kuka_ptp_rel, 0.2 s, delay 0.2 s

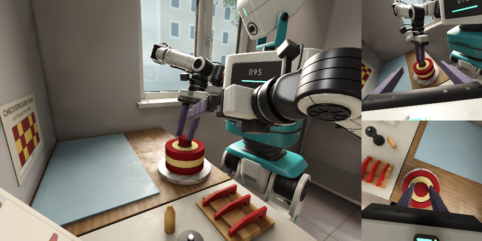R joints 113 39 -106 135 -97 77 95, 371 -123 992, 31 1 -95, 4 -100 0, 49. L joints 55 37 -37 90 -56 90 -73, 419 60 1102, -34 -86 -38, -88 43 -19, 128. Torso joints 384. Base. Camera 752 323 1209, -61 -75 -26, -78 62 2

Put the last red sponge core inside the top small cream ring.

R: PTP_REL {A1 -0.69, A2 -0.31, A3 -1.20, A4 0.13, A5 -1.65, A6 -0.70, A7 0.76}
R: GRIP(45.6)
L: PTP_REL {A1 -0.08, A2 0.02, A3 -0.01, A4 0.02, A5 -0.03, A6 -0.03, A7 -0.07}
